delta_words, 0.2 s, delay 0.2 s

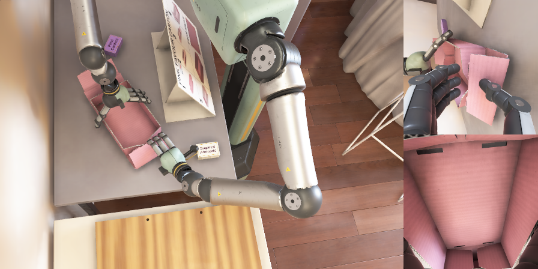R -188 1251 604, 16 98 -11, 81 -7 58, 126, tips 0 -102 125, 23 102 129, 0 98 131, -23 100 130. L -55 1223 470, -53 45 72, 26 89 -37, 29, tips 0 23 144, 23 -26 147, 0 -24 147, -23 -24 147. Base. Camera 1285, 8 92 39, 100 -8 0

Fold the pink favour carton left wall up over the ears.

R down 5 away 1 tipaway 0t500502502i500497503m500501500r500500500 L left 19 up 9 away 30 tipaway 1 tipleft 1 open 9t500509501i500501499m500499500r500499500 B500500500
